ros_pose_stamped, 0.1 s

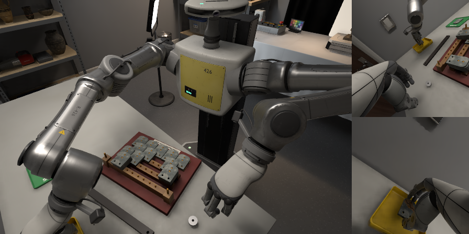R 837 78 53, 8 -3 -100, 97 -23 8, 52, tips 13 18 134, 26 86 136, 7 86 135, -11 45 62. L 527 330 127, 0 0 -100, -97 23 0, 35, tips 14 -25 134, 25 -76 135, 7 -77 135, -11 -43 71. Base. Camera 772 408 589, -58 -50 -64, -63 78 -4
right_pose: {position: {x: 0.8366, y: 0.0781, z: 0.0528}, orientation: {x: 0.783, y: 0.621, z: 0.022, w: 0.034}}
right_gripper: {position: 0.0522}
right_thumb: {thumb_x: 0.0132, thumb_y: 0.0177, thumb_z: 0.1339}
right_index: {index_x: 0.0256, index_y: 0.0860, index_z: 0.1357}
right_middle: {middle_x: 0.0066, middle_y: 0.0862, middle_z: 0.1352}
right_ring: {ring_x: -0.0114, ring_y: 0.0454, ring_z: 0.0621}
left_pose: {position: {x: 0.5270, y: 0.3297, z: 0.1269}, orientation: {x: 0.620, y: -0.784, z: 0.001, w: 0.002}}
left_gripper: {position: 0.0354}
left_thumb: {thumb_x: 0.0143, thumb_y: -0.0249, thumb_z: 0.1345}
left_index: {index_x: 0.0254, index_y: -0.0763, index_z: 0.1353}
left_middle: {middle_x: 0.0067, middle_y: -0.0768, middle_z: 0.1353}
left_ring: {ring_x: -0.0107, ring_y: -0.0434, ring_z: 0.0713}
base: {forward: 0.0000, left: 0.0000, turn_left: 0.000}

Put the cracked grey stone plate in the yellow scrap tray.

right_pose: {position: {x: 0.8360, y: 0.0782, z: 0.0514}, orientation: {x: 0.783, y: 0.621, z: 0.023, w: 0.034}}
right_gripper: {position: 0.0374}
right_thumb: {thumb_x: 0.0112, thumb_y: 0.0246, thumb_z: 0.1330}
right_index: {index_x: 0.0248, index_y: 0.0826, index_z: 0.1352}
right_middle: {middle_x: 0.0065, middle_y: 0.0830, middle_z: 0.1346}
left_pose: {position: {x: 0.5270, y: 0.3298, z: 0.1270}, orientation: {x: 0.620, y: -0.784, z: 0.002, w: 0.002}}
left_gripper: {position: 0.0360}
left_thumb: {thumb_x: 0.0148, thumb_y: -0.0249, thumb_z: 0.1337}
left_index: {index_x: 0.0254, index_y: -0.0762, index_z: 0.1353}
left_middle: {middle_x: 0.0066, middle_y: -0.0767, middle_z: 0.1345}
left_ring: {ring_x: -0.0107, ring_y: -0.0434, ring_z: 0.0714}
base: {forward: 0.0000, left: 0.0001, turn_left: 0.000}
